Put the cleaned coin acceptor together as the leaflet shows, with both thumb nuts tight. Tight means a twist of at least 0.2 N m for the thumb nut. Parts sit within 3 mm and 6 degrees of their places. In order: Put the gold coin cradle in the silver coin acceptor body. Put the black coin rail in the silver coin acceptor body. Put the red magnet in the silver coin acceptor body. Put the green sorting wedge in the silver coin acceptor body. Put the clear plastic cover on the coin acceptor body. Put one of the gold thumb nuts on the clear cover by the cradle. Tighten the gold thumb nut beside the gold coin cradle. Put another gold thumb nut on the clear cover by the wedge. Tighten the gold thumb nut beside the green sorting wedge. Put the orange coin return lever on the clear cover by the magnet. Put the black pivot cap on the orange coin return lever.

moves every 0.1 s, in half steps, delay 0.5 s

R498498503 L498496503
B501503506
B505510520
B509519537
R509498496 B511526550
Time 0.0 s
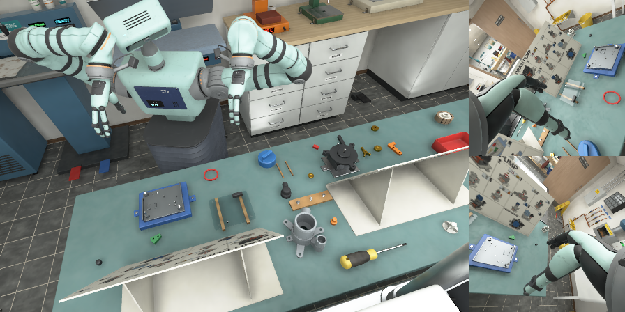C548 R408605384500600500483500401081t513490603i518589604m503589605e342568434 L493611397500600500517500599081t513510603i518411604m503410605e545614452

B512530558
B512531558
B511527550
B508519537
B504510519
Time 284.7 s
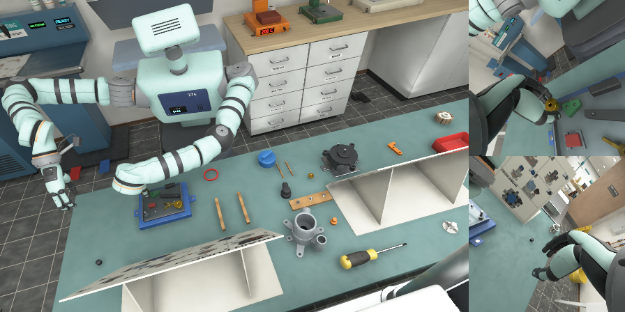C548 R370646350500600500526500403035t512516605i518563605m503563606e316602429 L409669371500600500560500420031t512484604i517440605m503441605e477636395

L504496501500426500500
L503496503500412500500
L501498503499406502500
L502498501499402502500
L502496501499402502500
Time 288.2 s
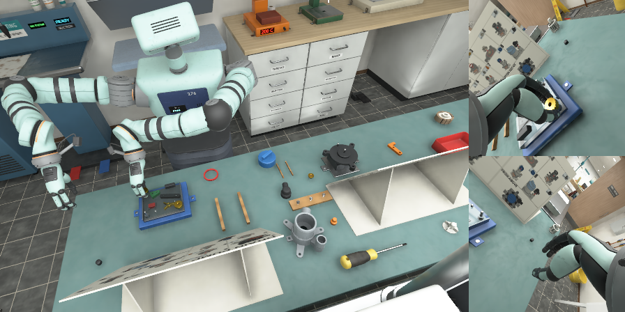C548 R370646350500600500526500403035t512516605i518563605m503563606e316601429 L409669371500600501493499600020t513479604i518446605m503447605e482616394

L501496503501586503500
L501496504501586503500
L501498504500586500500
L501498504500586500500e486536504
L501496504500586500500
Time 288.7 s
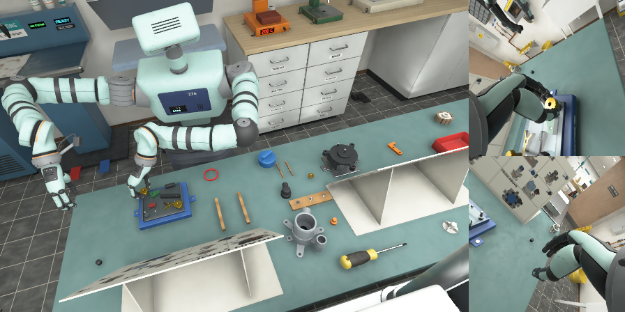C548 R370646350500600500526500403035t512516605i518563605m503563606e316601429 L409669371501600500569499573018t513477604i517446605m504447604e499631392

L501498504500588500500
L501498504500588500500
L501496504500586500500
L502498505500584500500
L502498505500572500500
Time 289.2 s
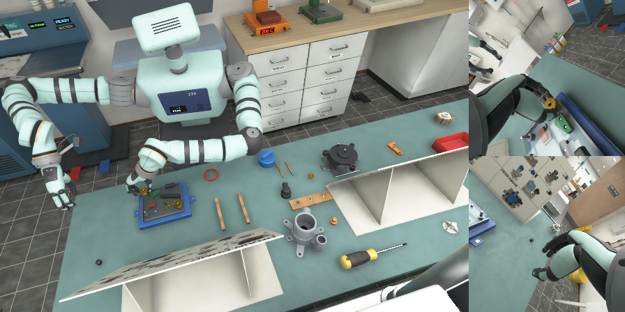C548 R370646350500600500526500403035t512516605i518563605m503563606e316601429 L409669371501600500600499500018t513477604i517446605m504448605e499640393

L501496504498556499500
L502496505498532499500
hold
hold
Lt500487497i500508498m500502499
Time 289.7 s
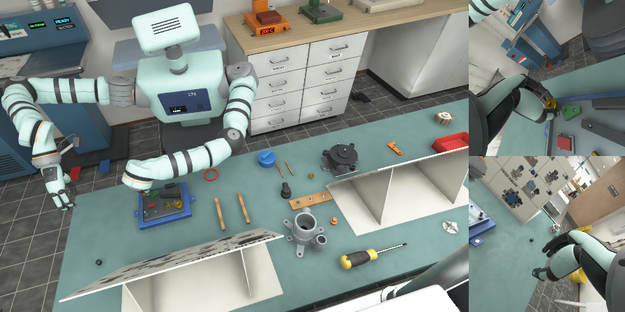C548 R370646350500600500526500403035t512516605i518563605m503563606e316601429 L409669371499600501571501429018t513477604i517446605m504448605e482637394

Lt500496499i500503499m500501499
Lt500501500i500499500m500499500
Lt500501500
Lt500501500i500498500m500498500
Lt500501500i500497500m500497500
L501498503t500505499i500494500m500492500
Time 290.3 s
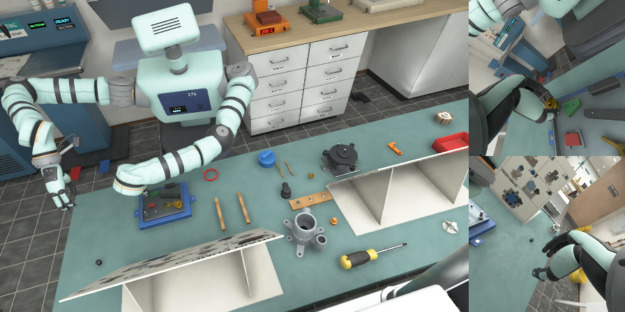C548 R370646350500600500526500403035t512516605i518563605m503563606e316601429 L409669371499600501560501420018t513478605i517446605m504448604e477636395

Lt500506499i500494500m500492500
Lt500503500i500495500m500494501
hold
L503496503500496500500m500498500
L503496503500476500500m500499500
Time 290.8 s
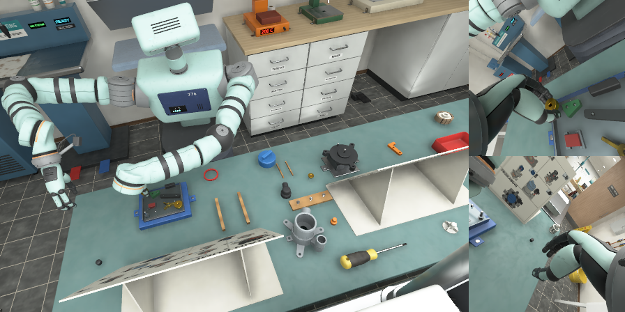C548 R370646350500600500526500403035t512516605i518563605m503563606e316601429 L409669371500600500560500420026t513482605i517442605m504444604e477636395

L503496503498450499500t499499500
L504498501500426500500
L502498501500412500500
L502496501500406500500
L501496503499404502500
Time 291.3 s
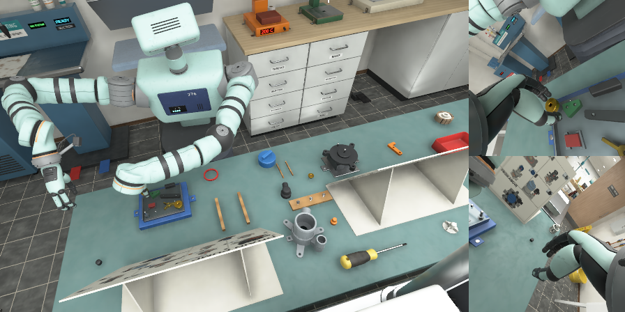C548 R370646350500600500526500403035t512516605i518563605m503563606e316601429 L409669371500600500566500425035t513485604i517437605m503437605e479637395

L501498503499402502500
L501496503499404502500e527472497
L502496501499404502500
L502496501499404502500
L502496501499404502500
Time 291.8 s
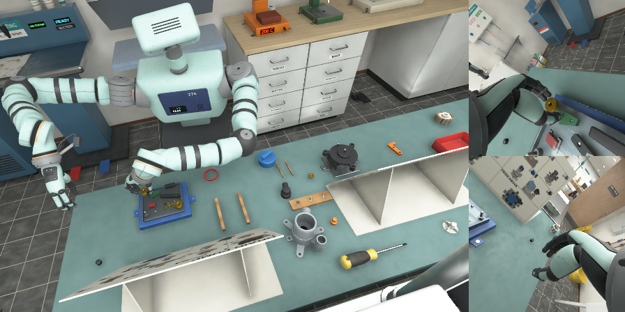C548 R370646350500600500526500403035t512516605i518563605m503563606e316601429 L409669371502600500600498497034t512484604i517437605m503437605e499638393

L501496503500402500500
L501496503500402500500
L504496501498402499500
L504496501499404497500
L503496503501406498500
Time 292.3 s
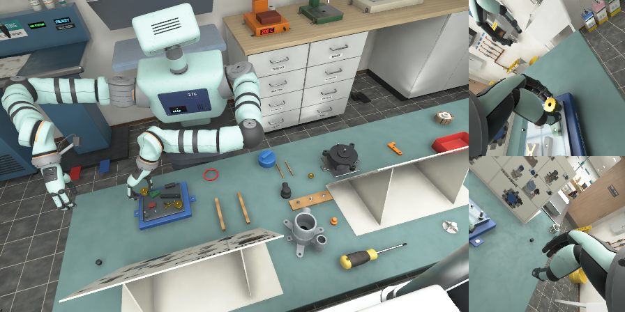C548 R370646350500600500526500403035t512516605i518563605m503563606e316601429 L409669371500600500563499578034t512484604i517437605m503437605e498627392

L503496503500418500500
L501494503498436499500e438484525
L501494503499466497500
L503496503501490498500
hold
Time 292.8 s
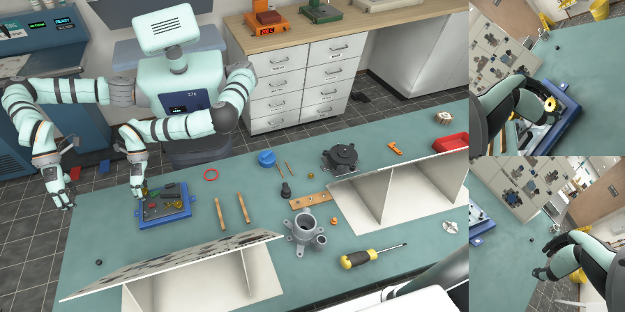C548 R370646350500600500526500403035t512516605i518563605m503563606e316601429 L409670371499600501476499597034t512484604i517437605m503437605e478611396

L501496503500500500500t500497500i500502500m500503500
Lt500495500i500504500m500505500
Lt500495500m500505500
Lt500496500i500504500m500505500
L503498503t500496500i500504500m500505500
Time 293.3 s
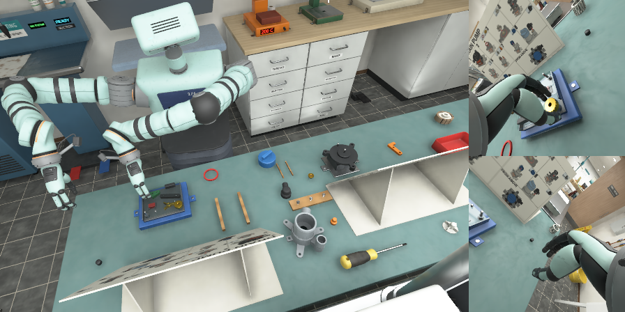C548 R370646350500600500526500403035t512516605i518563605m503563606e316601429 L409669370500600500449500586034t512484604i517437605m503437605e470609399

Lt500496500i500504500m500505500
Lt500501500i500504500m500505500
Li501500500m500503500
Lt500493498i500503499m500501499
Lt501486496i500506498m500502498
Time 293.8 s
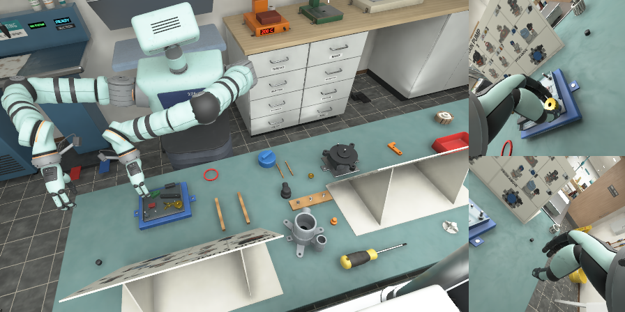C548 R370646350500600500526500403035t512516605i518563605m503563606e316601429 L409669371500600500449500586023t513479605i517443605m504444605e469609399

L501496503500504500500t501489498i500504499m500501499
L501496503500522500500t501489498i500505499m500503499
L502496501500544500500t501489497i500506498
L502496501500564500500t501488497i500508498m500504499
L502496501499578502500t501487497
L502496501501584503500t501485496i499509498m501505498e579568475
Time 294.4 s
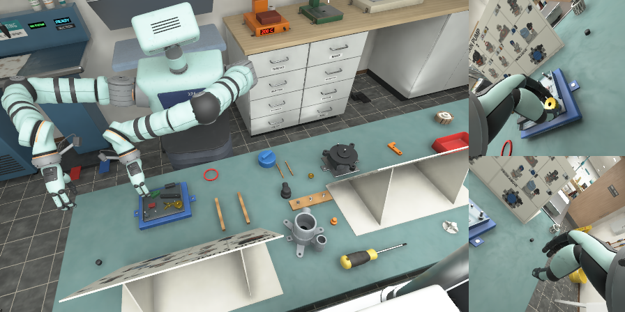C548 R370646350500600500526500403035t512516605i518563605m503563606e316601429 L409669371500600500450500586019t513477604i518445605m503446605e470609399

L501496503500586500500t501484495i499510497
L501498503500588500500t501483495
L501498503499588502500
L501496503501586503500
L499498504502586501500
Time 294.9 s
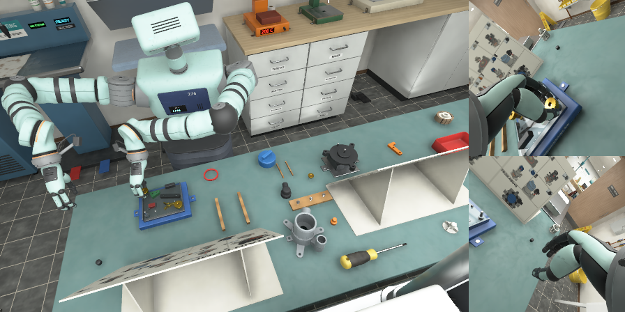C548 R370646350500600500526500403035t512516605i518563605m503563606e316601429 L409669371500600501509499600018t513477605i518445605m503447605e486619393

L499498504500586500500
L501496504499586502500
L501496504501586503500e489536502
L501496504502586501500
L501496504500586500500
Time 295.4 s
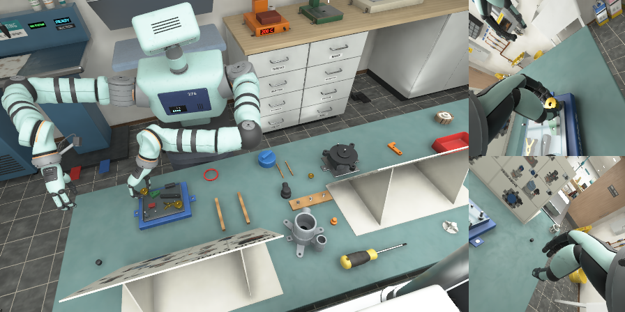C548 R370646350500600500526500403035t512516605i518563605m503563606e316601429 L409669371501600500580499560018t513477605i518445605m504447605e501633392

L500496506498586499500
L500496506500588500500
L500496506500586500500
L502496507498572499500
L502496505498556499500
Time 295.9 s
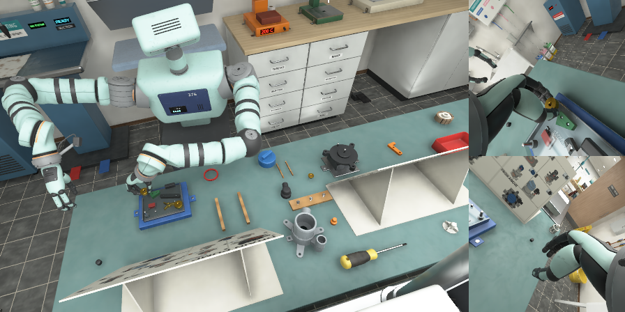C548 R370646350500600500526500403035t512516605i518563605m503563606e316602429 L409669371500600500597500475018t513477605i518445605m504447605e497640393

L502496505498532499500
hold
hold
Lt499487496i500507498m500502499
Lt499496499i500502499m500501500
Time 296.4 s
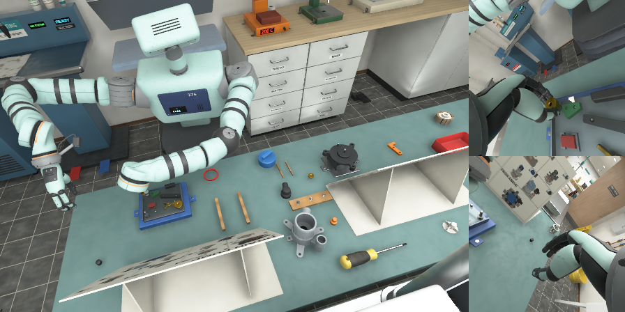C548 R370646350500600500526500403035t512516605i518563605m503563606e316601429 L409669371499600500564501423018t514477605i518445605m504448605e479636395

Lt500501500i500499500m500499500
Lt500501500i500499500
Lt500501500i500498500m500498500
Lt500501500i500497500m500497500
Lt500505500i500494500m500493500
Lt499507499i500493500m500491500
Lt498505499
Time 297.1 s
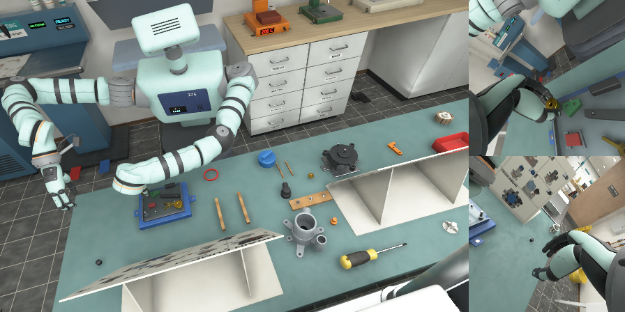C548 R370646350500600500526500403035t512516605i518563605m503563606e316601429 L409669371500600500560500420021t515480605i518444605m503447605e477636395

Lm500496500
L503498503500496500500t499500500
L501498503500476500500
L501498503500452500500
L504496501500428500500
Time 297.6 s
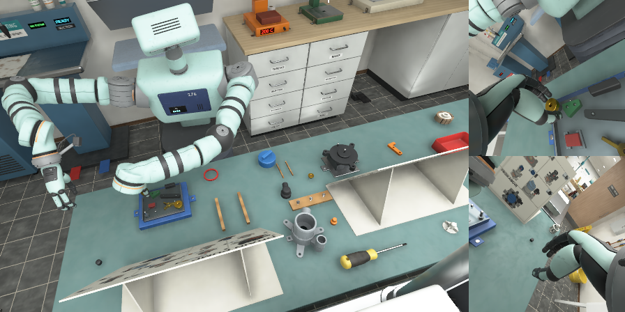C548 R370646350500600500526500403035t512516605i518563605m503563606e316601429 L409669371500600500560500420036t514486604i518437605m503438605e477636395

L502496501500412500500
L502498501499406502500
L502496501499404502500
L504496499499404502500
L504498501499404502500e529474497
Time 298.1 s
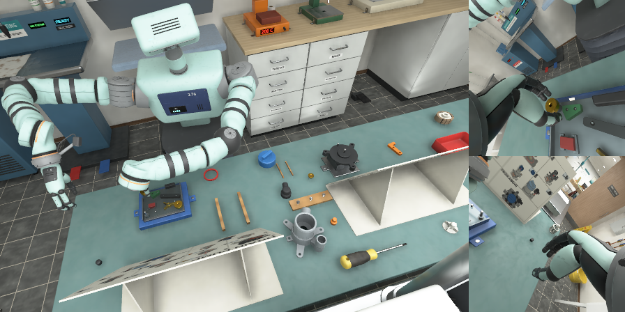C548 R370646350500600500526500403035t512516605i518563605m503563606e316601429 L409669371501600500584499445037t513486604i518436605m503436605e487639393

L502496501501406503500
L502496501501406503500
L504496501500404500500
L505496504500404500500
L505496504498404499500
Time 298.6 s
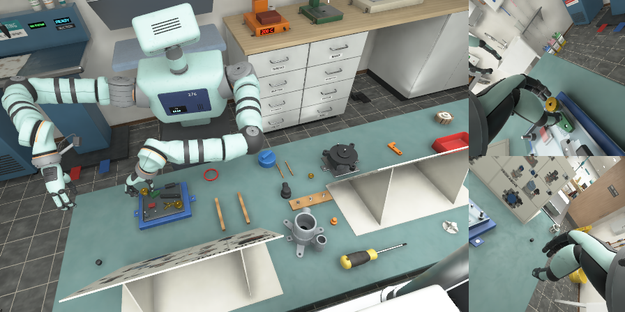C548 R370646350500600500526500403035t512516605i518563605m503563606e316602429 L409669371501600500594499533037t513486604i518436605m503436605e502635392

L503496503498404499500
L503496503501404498500
L504496506501406498500
L504496508499420497500
L502496507499438497500
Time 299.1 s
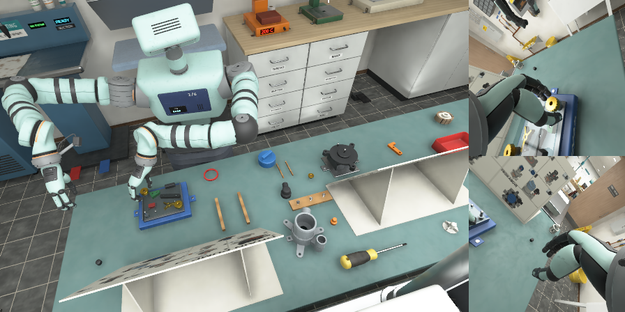C548 R370646350500600500526500403035t512516605i518563605m503563606e316602429 L410669371500600501532499595037t513486604i518436605m503436605e493621392

L502496505500466500500
L503496503500488500500
hold
Lt499497500i500502500m500502500
Lt499495500i500504500m500505500
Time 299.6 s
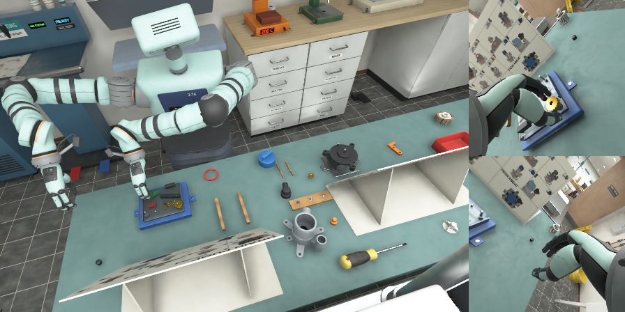C548 R370646350500600500526500403035t512516605i518563605m503563606e316602429 L410669371500600500456500590037t513486604i518436605m503436605e472608398

Lt500495500i500504500
L501496503t500496500i500504500m500505500
Lt500496500i500504500m500505500
Lt500496500i500504500m500505500
Lt500496500i500504500m500505500
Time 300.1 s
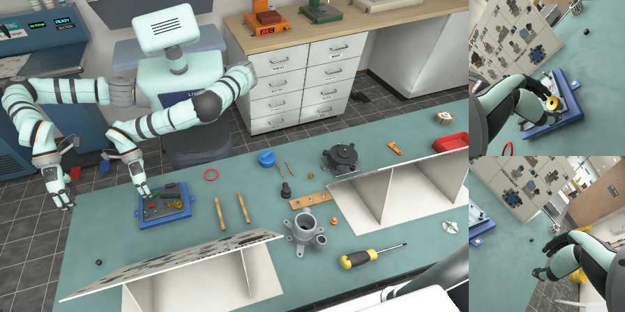C548 R370646350500600500526500403035t512516605i518563605m503563606e316602429 L410669371500600500451500587033t513483604i518438605m503438605e471607399

Lt500501500i500504500m500505500
L501496503500502500500i500499500m500505500
L502496501500512500500m500505500
L500496500500524500500m500505500
L499498502500530500500m500505500
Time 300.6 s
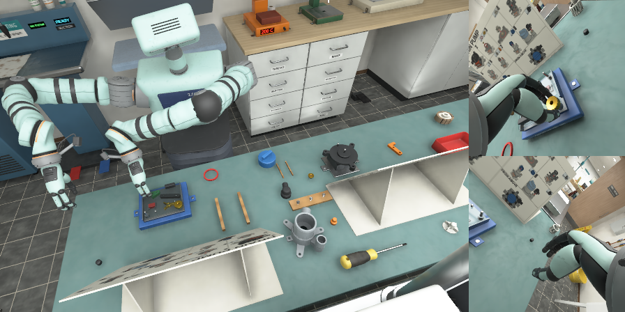C548 R370646350500600500526500403035t512516605i518563605m503563606e316602429 L410669371500600500451500587021t513479605i518443605m503446605e471607399

L497498501500534500500m500506499e531530483
L497498501500536500500m500507499
L496498501499536502500t501484496i499510498m501507497
L495498502499538502500t503469488i499519493m501510493
L497498503500538500500t505460479i499524489m502515490
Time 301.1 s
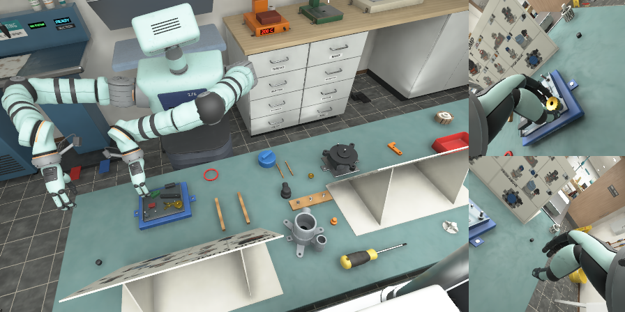C548 R370646350500600500526500403035t512516605i518563605m503563606e316602429 L410669371500600500465500594021t512480605i518442605m503451606e475609397

L497498503500546500500t505461480
L497496503502556501500
L495496502502560501500i499523489
L495496502499562502500t504464481m503511494
L495496502499562502500
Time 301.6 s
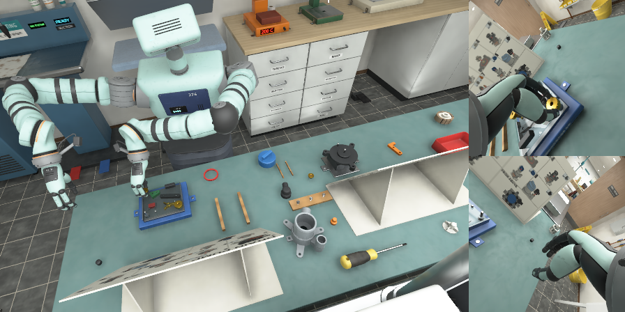C548 R371645350500600500526500403035t512516605i518563605m503563606e316602429 L410669371500600500499500600014t513477604i517447604m502454605e484616394

L494496504500562500500
L494496504502562501500
L494496506502562501500
L493496508499562502500t500464480i500525488m503508495
L493496508499562502500
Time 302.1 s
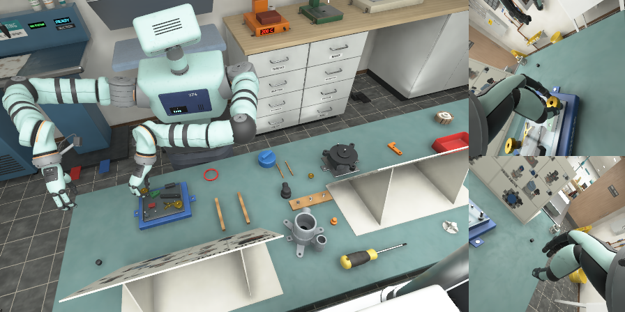C548 R371646350500600500526500403035t512516605i518563605m503563606e316602429 L410669370501600500552500585011t515476604i517446604m501458604e497626392

L492496512502562501500
L491496518502564501500t499464480i498523489m499509494
L493494521502564501500
L493494519502562501500
L494496517502564501500t495466482i501525489m501505496
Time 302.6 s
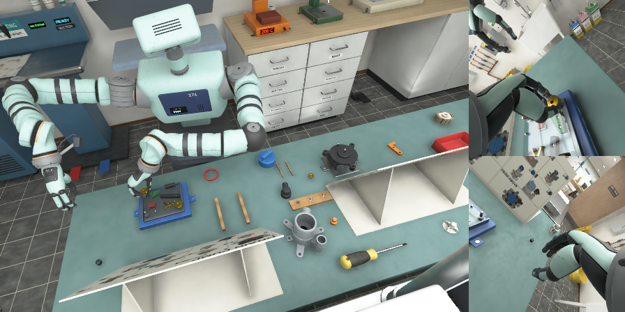C548 R371646349500600500526500403035t512516605i518563605m503563606e316602429 L410669369501600499590500543011t520476604i519446605m505458604e503634392

L495496515502562501500
L496494518502554501500
L500494519500542500500
L500494519500524500500
hold
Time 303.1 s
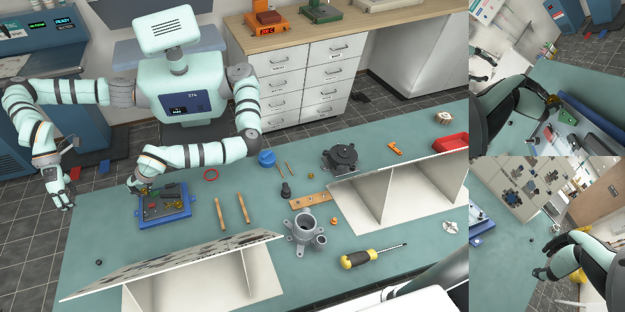C548 R370646349500600500526500403035t512516605i518563605m503563606e316602430 L410669369501600499599499487007t525473602i515444604m503462602e498639392

hold
hold
Lt495474488i497519492m500502498
Lt497491497i498507498m500501499
Lt500501500i500499500m500499500
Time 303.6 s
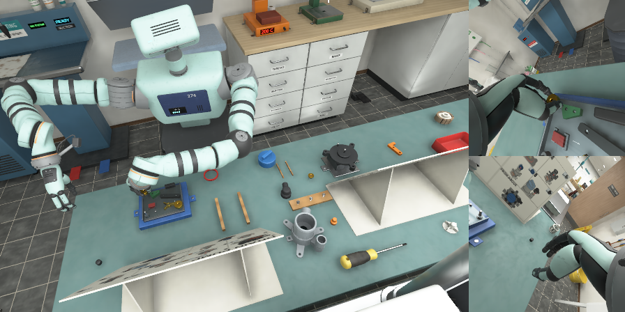C548 R370646349500600500526500403035t512516605i518563605m503563606e316602430 L409670369500600500591500458005t527472602i521444605m504464601e492639393

Lt500502500i501499500m500498500
Lt500502500i501499500m500498500
Lt500502500i501499500m500496501
Lt497505501i500495500m500490502
Lt492512502i499489500m499473504
Lt489510502i498491500m500472504
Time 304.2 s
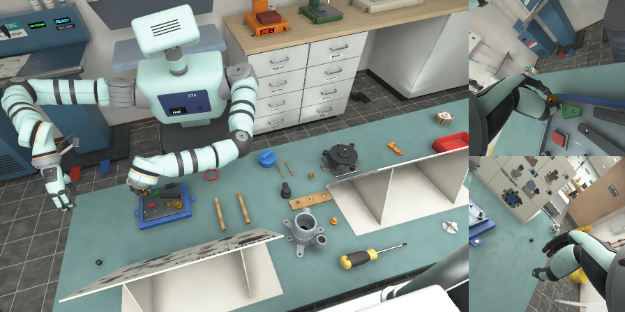C548 R370646349500600500526500403035t512516605i518563605m503563606e316602430 L409670369500600500591499458008t527474602i520441605m504464601e492639393

Lt491506501i498496500m500467504
Lt494502500i498501500m502478502
Lt496501500i499503500m501497501
Li499504500m500506501
hold
L501496503m499504500
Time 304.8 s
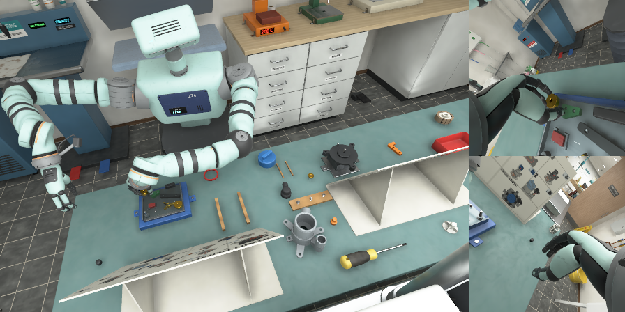C548 R370645350500600500526500403035t512516605i518563605m503563606e316602430 L409669371500600500591500458038t517485604i519431605m503436604e492639393

hold
Lm500501500
hold
hold
L502498501500478500500
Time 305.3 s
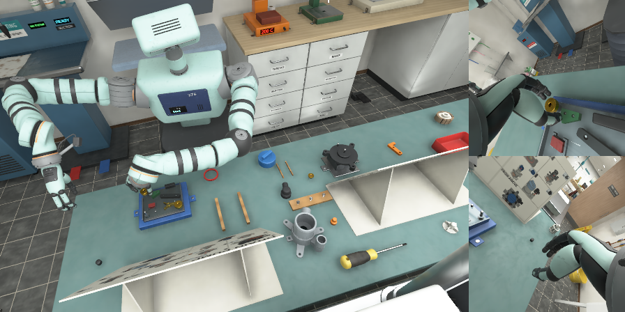C548 R370646349500600500526500403035t512516605i518563605m503563606e316602429 L409669371500600500591500458038t513486604i518435605m504434605e491639393

L502496501500454500500
L502496501499434502500
L503496499499420502500
L503496499500416500500e530480500
L502496501500414500500
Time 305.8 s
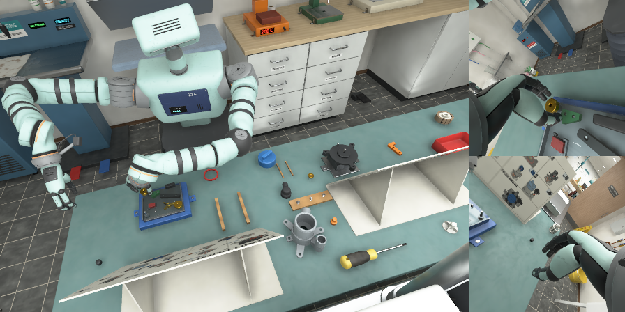C548 R370646350500600500526500403035t512516605i518563605m503563606e316602429 L409669371501600500592499460038t513486604i518436605m503436605e493639393

L503496503499414502500
L506496502499416502500
L504496501499428502500
L504496501500444500500
L503496503500468500500
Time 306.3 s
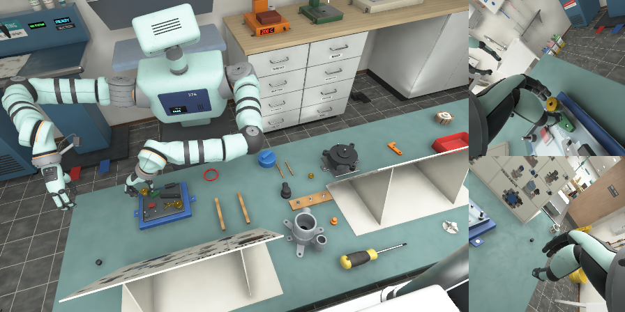C548 R370645350500600500526500403035t512516605i518563605m503563606e316601429 L409669370501600500596499528038t513486604i518436605m504436605e502634392

hold
hold
Lt500497500i500503500m500502500
Lt500495500i500505500m500505500
Li500505500
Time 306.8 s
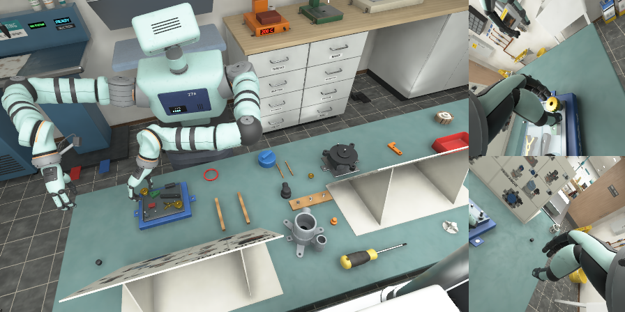C548 R370646350500600500526500403035t512516605i518563605m503563606e316601429 L410669370500600500559500581038t513486604i518436605m504436605e498625392

Lt499496500i500505500m500505500
Lt499496500i500505500m500505500
Lt500496500i500505500m500505500
Lt500495500i500505500m500505500
Lt500501500i501500500m500505500
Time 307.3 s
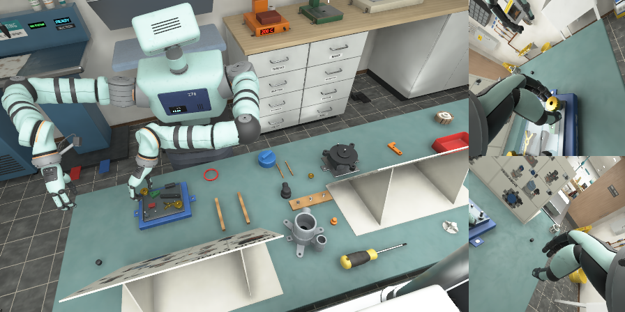C548 R370646350500600500526500403035t512516605i518563605m503563606e316601429 L410669370500600500557500582029t513482605i518441605m504440605e498625392

L501496503500502500500t500501500m500505500
L501496503500512500500i500500499m500505500
L501498504500522500500m500503500
L501498504500530500500t501486497i499509498m500503498
L499496504500534500500t502477493i499515496m500506497
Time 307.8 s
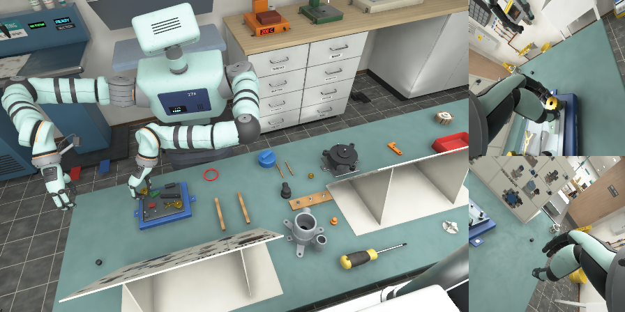C548 R370646350500600500526500403035t512516605i518563605m503563606e316601429 L410669370500600500558500582021t513480605i518444606m504448605e498625392

L498496506499536502500t503470487i499520492m501509495
L497496508499536502500t504467485i499522491m501510495
L497496508500536500500t504465483i499524489m501510495
L497494509502534501500t505463480i499527487m501511494
L497494509502522501500m501509495
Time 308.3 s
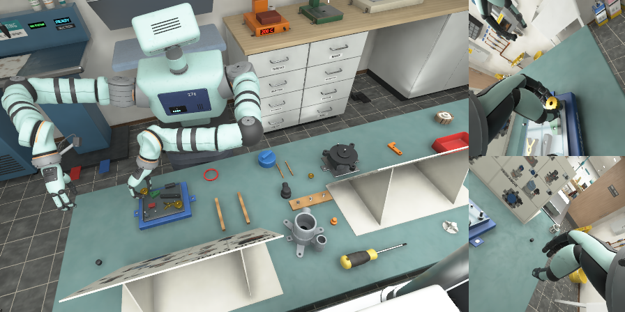C548 R370646350500600500526500403035t512516605i518563605m503563606e316601429 L410669370501600500574499568017t513478604i518445605m503451605e501628392

hold
hold
hold
Lt501480493i499515495m500504498
Lt500501500i500501500m500501500
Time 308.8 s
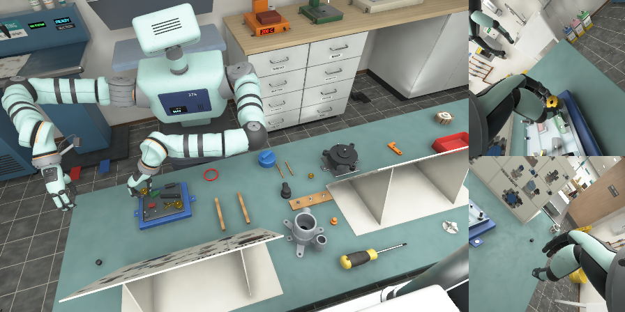C548 R370646349500600500526500403035t512516605i518563605m503563606e316601429 L410669370500600500590500544013t514475604i518445605m504454604e503632392

Li500499500m500499500
Lt500501500i500499500m500498500
L496496511t500501499i500498499m501498499
Lt501501499i500497500m501499499
Lt500506499i500492500m501490499
Lt500508500i500491500m500485499
Lt499506501i500495500m499486500
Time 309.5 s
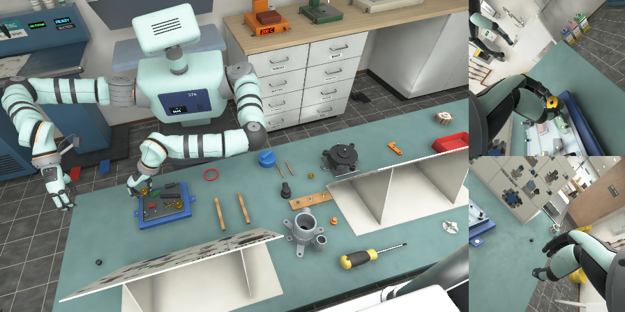C548 R370646350500600500526500403035t512516605i518563605m503563606e316601429 L409669370500600500590500543019t514479604i518444605m504450605e503632392

Lt499502501m499494501
Lm499500501
hold
hold
L501476503500494500500m500501500
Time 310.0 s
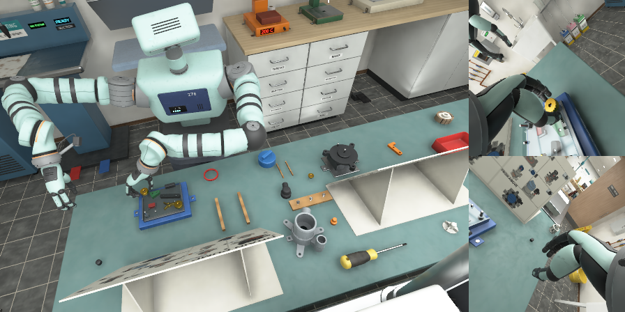C548 R370646350500600500526500403035t512516605i518563605m503563606e316601429 L409669371500600500591500543039t514486604i518435605m504435604e503632392

L503452503500486500500
L509436503500480500500
L520430505500474500500
L545446510500468500500
L572468513500466500500t500499500
L591484513500466500500i500501500
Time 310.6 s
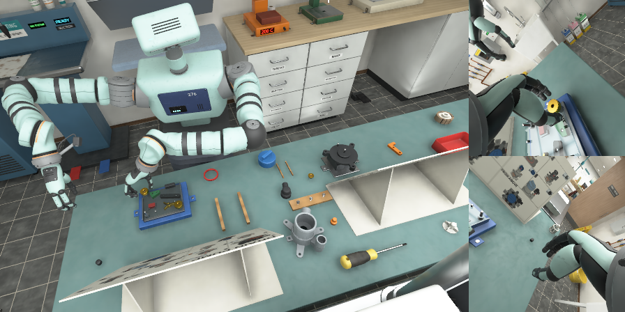C548 R370646350500600500526500403035t512516605i518563605m503563606e316601429 L409664371500600500588500547038t513486605i518435605m503435605e502628392

L597492513500466500500
L599494514501464498500
L599494514501464498500e572482530
L598494516501466498500m500501500
L598496516501466498500
